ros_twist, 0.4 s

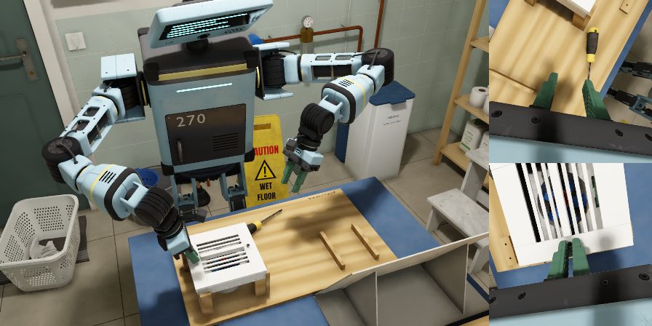R 532 -123 134, -3 34 -94, 100 7 -1, 8. L 389 190 195, 14 -39 -91, -94 -35 1, 40. Base. Camera 1322 -148 988, -79 17 -59, 24 97 -3

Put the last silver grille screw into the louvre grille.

right_twist: {linear: {x: -0.003, y: 0.000, z: -0.005}, angular: {x: 0.00, y: 0.00, z: 0.00}}
right_gripper: {position: 0.006}
left_twist: {linear: {x: 0.000, y: 0.000, z: 0.000}, angular: {x: 0.00, y: 0.00, z: 0.00}}
left_gripper: {position: 0.040}
cmd_vel: {linear: {x: 0.000, y: 0.000}, angular: {z: 0.000}}
